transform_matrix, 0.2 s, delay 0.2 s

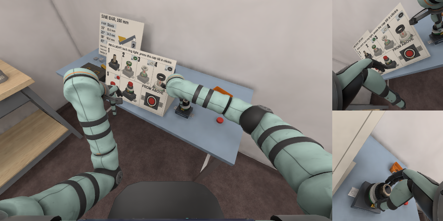R 544 -105 947, 0 0 -100, 65 -76 0, 50, tips 13 7 104, 18 70 105, 4 70 105. L 432 194 1064, 0 0 -100, -100 0 0, 81, tips 13 10 103, 18 -89 104, 3 -90 105. Base. Head 0 50. Camera 91 0 1463, 61 0 -79, 0 -100 0
right matrix: 0.764 0.645 0.002 0.544 0.645 -0.764 -0.002 -0.105 0.000 0.003 -1.000 0.947; gripper: 0.050; thumb: 0.013 0.007 0.104; index: 0.018 0.070 0.105; middle: 0.004 0.070 0.105
left matrix: 0.000 -1.000 -0.003 0.432 -1.000 0.000 0.000 0.194 0.000 0.003 -1.000 1.064; gripper: 0.081; thumb: 0.013 0.010 0.103; index: 0.018 -0.089 0.104; middle: 0.003 -0.090 0.105
base: 0.000 0.000 0.000
head: -0.002 0.873

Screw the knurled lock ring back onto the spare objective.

right matrix: 0.647 0.763 0.002 0.545 0.763 -0.647 -0.002 -0.104 0.000 0.003 -1.000 0.946; thumb: 0.013 0.008 0.104; index: 0.018 0.071 0.105
left matrix: 0.000 -1.000 -0.002 0.432 -1.000 0.000 0.000 0.194 0.000 0.002 -1.000 1.064
